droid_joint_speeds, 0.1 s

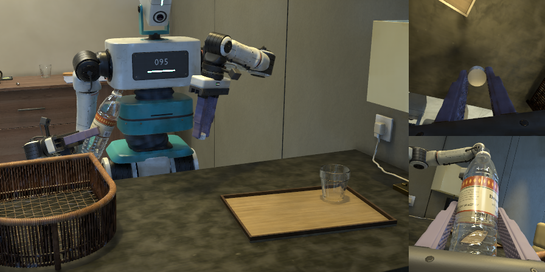R joints -18 1 43 117 -57 87 -83, 341 -250 179, 56 76 34, 78 -62 11, 63. L joints 93 11 -74 66 -85 100 88, 522 7 188, -6 -18 -98, 51 -85 13, 30. Torso joints 331. Camera 1841 -484 565, -90 34 -26, 36 93 0

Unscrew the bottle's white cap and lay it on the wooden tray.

[0.06, -0.02, -0.11, -0.06, 0.00, -0.07, 0.11, 0.58, -0.13, -0.01, -0.24, -0.51, -0.31, -0.16, -1.23, 1.00, 0.000]
